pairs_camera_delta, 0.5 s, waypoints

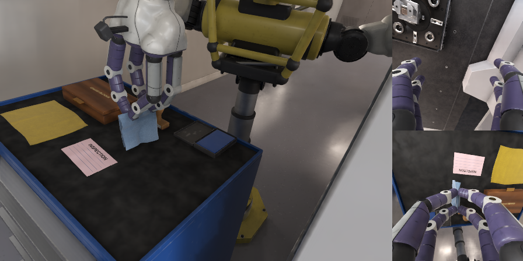R -128 -61 607, -22 77 59, -78 -51 37, 0, tips 30 -10 236, 29 14 236, -29 12 236, -29 -13 236. L 868 99 540, -10 84 54, -91 -30 29, 202, tips 29 117 235, 29 -117 234, -29 -117 234, -29 117 234. Camera 417, 10 -84 -54

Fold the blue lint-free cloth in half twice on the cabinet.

R: position x=+0 y=+0 z=+0 rotation rx=+0.1 ry=+0.0 rz=+0.1 thumb thumb_x=+0 thumb_y=+29 thumb_z=-16 index index_x=+0 index_y=-40 index_z=-21 middle middle_x=+0 middle_y=-42 middle_z=-23 ring ring_x=+0 ring_y=+43 ring_z=-23 | L: position x=+0 y=+0 z=+0
